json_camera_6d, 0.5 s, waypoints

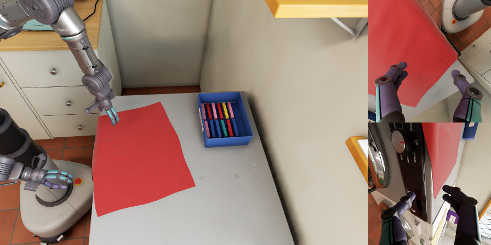R -346 176 758, 83 33 46, 56 -59 -59, 39, tips 0 -27 96, 8 24 97, -8 24 97. L -254 -24 863, -6 58 81, -73 -58 35, 64, tips 0 38 96, 8 -37 97, -8 -37 97. Camera 776, 6 -58 -81
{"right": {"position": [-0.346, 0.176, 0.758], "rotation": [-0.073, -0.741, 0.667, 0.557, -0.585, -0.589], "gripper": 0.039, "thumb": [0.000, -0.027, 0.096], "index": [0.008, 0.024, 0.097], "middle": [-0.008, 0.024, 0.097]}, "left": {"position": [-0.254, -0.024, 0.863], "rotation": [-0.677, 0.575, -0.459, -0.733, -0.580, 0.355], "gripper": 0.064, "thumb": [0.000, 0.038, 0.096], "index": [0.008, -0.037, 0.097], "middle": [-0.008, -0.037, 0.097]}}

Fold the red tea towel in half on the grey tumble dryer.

{"right": {"position": [-0.336, 0.208, 0.802], "rotation": [0.146, -0.800, 0.582, 0.319, -0.519, -0.793], "gripper": 0.040, "thumb": [0.000, -0.026, 0.097], "index": [0.008, 0.025, 0.097], "middle": [-0.008, 0.025, 0.097]}, "left": {"position": [-0.264, 0.016, 0.895], "rotation": [-0.929, 0.264, -0.260, -0.364, -0.774, 0.518], "gripper": 0.066, "thumb": [0.000, 0.039, 0.096], "index": [0.008, -0.038, 0.097], "middle": [-0.008, -0.038, 0.097]}}
